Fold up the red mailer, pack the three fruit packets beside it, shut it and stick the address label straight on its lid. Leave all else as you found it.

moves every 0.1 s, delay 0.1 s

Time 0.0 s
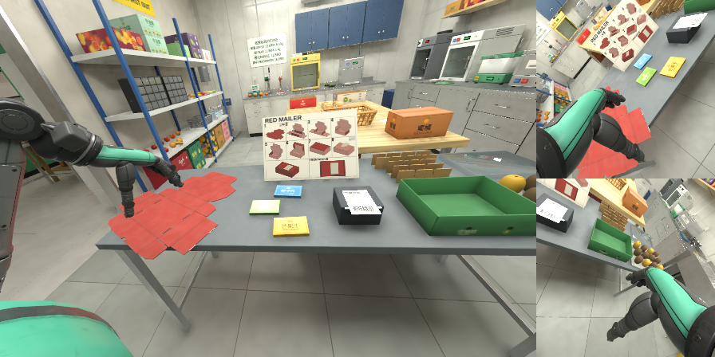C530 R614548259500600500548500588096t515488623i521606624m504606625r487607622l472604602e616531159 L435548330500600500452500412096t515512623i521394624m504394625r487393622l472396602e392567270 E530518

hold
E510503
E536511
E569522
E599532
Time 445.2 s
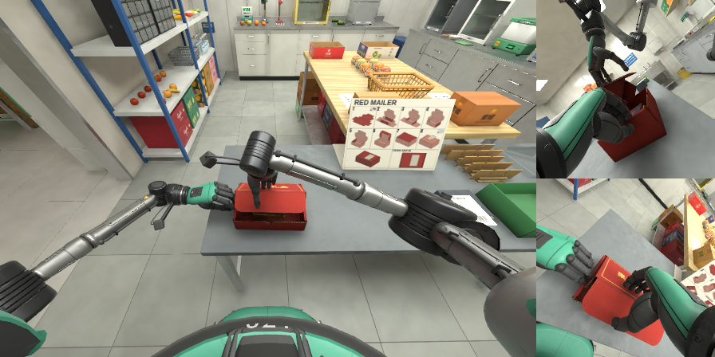C548 R498601328501598482504517598063t515507624i521586626m504586625r487586622l473589609e577569290 L473624332570571506428570502009t515465625i521441625m504441625r487441622l473439610e403578258 E499545

Rm500499501
Lm501502501
Rm500500501 Li500504499m501503500
Lm501504500
Li499505499
R500501500501500500500 L502507499m500505500
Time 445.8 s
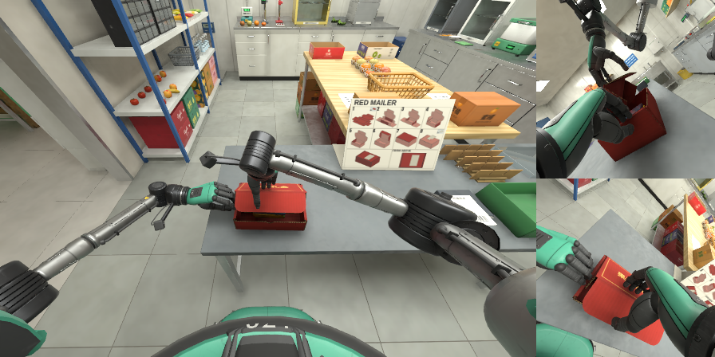C548 R498601328501598483504517598063t515507624i521586626m504586625r487586622l473589609e577569290 L472625332570571507429570502010t515465625i522440626m504439626r487441622l473439610e403578258 E499545

R501503499506500500500 L502508499i499505499
R501505498511500500500 L502509499
R501505499510500500500 Li500505499m500505500
R501505501507500500500 Li500505498m500505499
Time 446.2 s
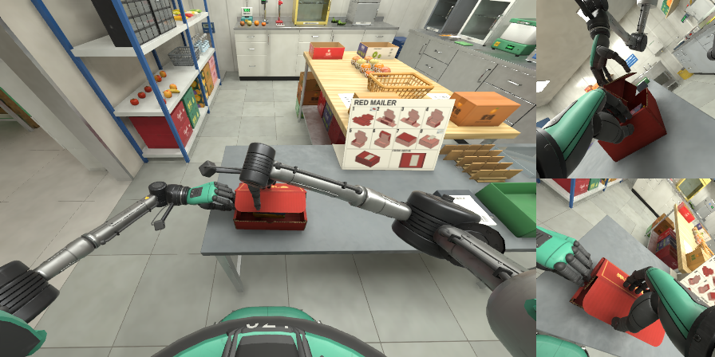C548 R498602328501600494504506600064t515507624i521586626m504586626r487586622l473589609e578570289 L473624332570571507429570502009t515465625i521441626m504440626r487441622l473439610e403578259 E499545

R501506504505501500500e503499499
R500507505505500500500e503499500 Li500505498m500506499
R500508507504500500500i500500499 L501509499i500505498
R500509509t500502500
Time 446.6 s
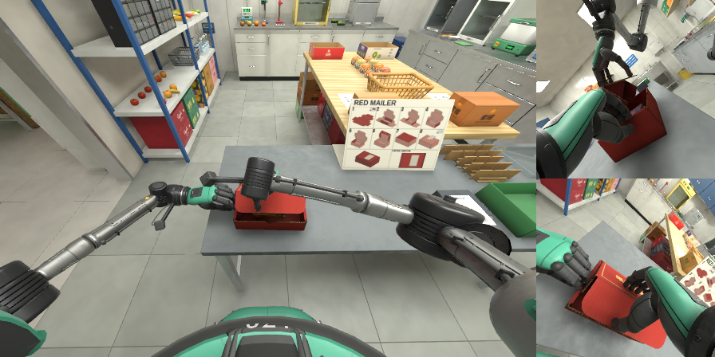C548 R498604329501600501504499600065t515506624i521586626m504586626r487586622l473589609e580570289 L473625332571571507429571502009t515465625i521441625m504441625r487441622l473439610e404578259 E499545

R501509510t500504500m500499500r500496500l500497500 Li500505498
R501508511499500500500t501509500i500498500m500497499r500495500l500495500
R501509512497500500500l499496499 Li500505499
R501509512496500500500t501510500i500497501m500497500l499499499
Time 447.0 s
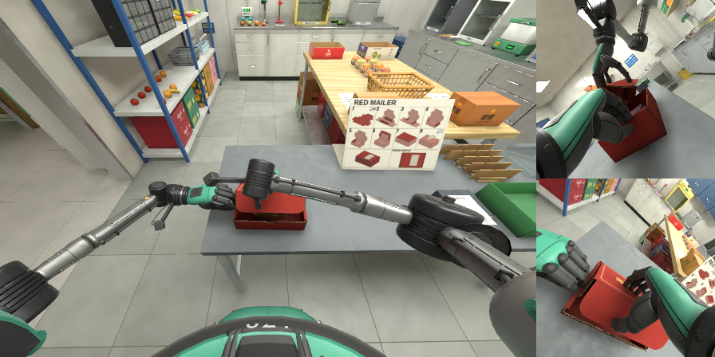C548 R498607333502600502504498600064t515506624i521585625m504585625r487582622l474582611e580570288 L473624332570571507429570502008t515465625i521442625m504441626r487441622l473439610e403578259 E499545

R500506508t500508500r500498500l499500498 Lm501506499
R500504505t500506500i500500501m500499501r500499500
Rt500505500i500501500
Rt500504500 Lm500506498
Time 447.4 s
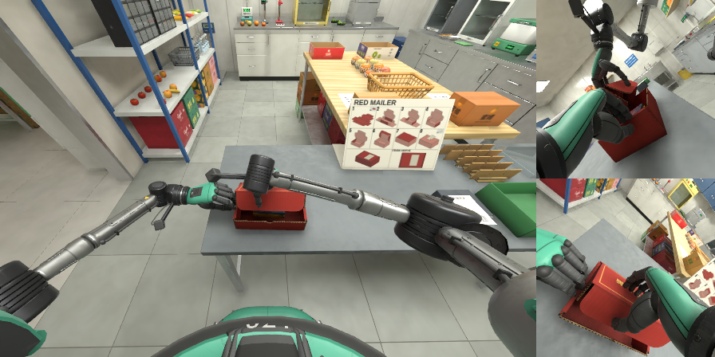C548 R498608335502600500504500600063t515506624i521584626m504584625r487580622l473582609e579570289 L473624332570571507429570502008t515465625i521442626m504441626r487441622l473439610e403578259 E499545

R501503502t500503500i500501499
R502505502i500501500
R503508502501500500500 Lm500507498
R503511499505500500500
R502512496509501500500
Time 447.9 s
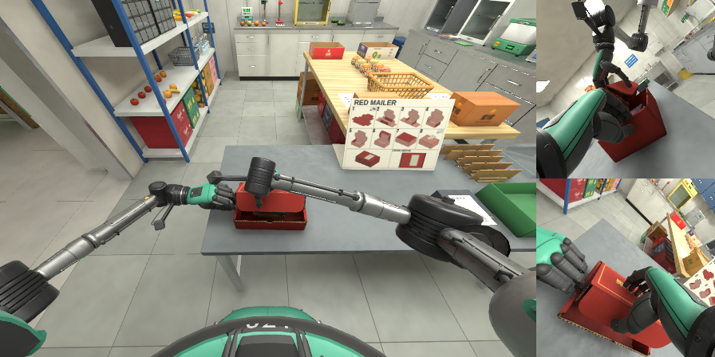C548 R499610335502600502504498600066t516504624i521586626m504585625r487580622l472582609e580570288 L473624332571571507429571502008t515465625i521442626m504441626r487441622l473439610e403578259 E499545

R501513495510501500500t499507500i500499500
R501513496509500500500t500509500i500498500m500498500 Lm501507497
R502512496507500500500
R502512497506500500500r500499500 Li500505498
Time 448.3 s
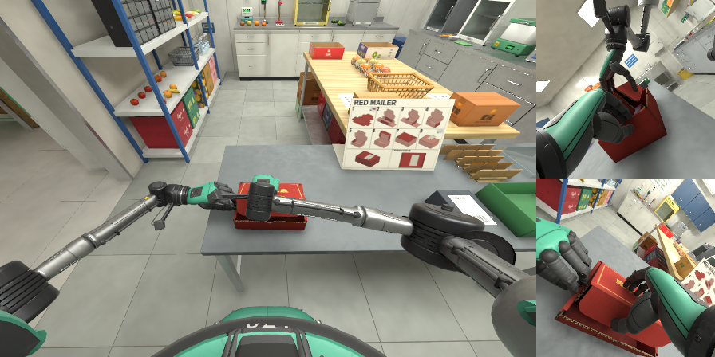C548 R498613333501599515504485599066t516505624i521585626m504585625r487581622l472582609e582573286 L473624332571571507429571502008t515465625i521442625m504441626r487441622l473439610e403578259 E499545

R501511498504500500500t499506500i500499500r500499500 Lm500497501
R501510498502500500500e501501498 Lm500495502
R501510498t499505501i500500499m500498501e500500499 Lm500495502
R502509499500501500500t500504501 Li500508498
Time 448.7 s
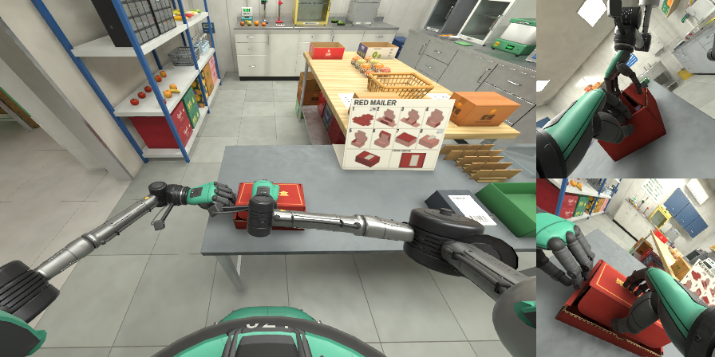C548 R498617331502597523503477597066t515505624i521585626m504586625r487581622l472582609e582575284 L472625332570571506429570502008t515465625i521440626m504444625r487441622l473439610e403578259 E499545

R502508500t500504500m500498500 L502509500
Rt500509500i500498501m500497500
Rt500512500i500497501m500496500r500499500 Li499509497
R501503502498500500500 L503509499
